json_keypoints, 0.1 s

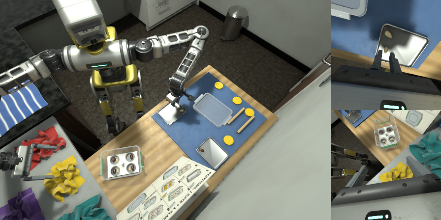R 511 -226 199, -1 71 -71, 100 1 0, 110. L 233 356 53, 0 0 -100, 60 -80 0, 21. Base. Camera 725 230 960, -45 6 -89, 15 99 -1
{"right": {"points": [511.5, -311.3, 283.8, 445.6, -227.1, 198.9, 575.5, -225.6, 199.0]}, "left": {"points": [233.1, 356.0, 172.5, 245.1, 339.9, 52.5, 220.7, 372.6, 52.6]}, "base": [0.0, 0.0, 0.000]}

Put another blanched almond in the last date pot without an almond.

{"right": {"points": [511.4, -311.3, 283.7, 445.5, -227.1, 198.8, 575.5, -225.6, 198.9]}, "left": {"points": [234.5, 356.5, 167.5, 246.4, 340.5, 47.5, 222.0, 373.2, 47.6]}, "base": [-0.1, 0.0, 0.000]}
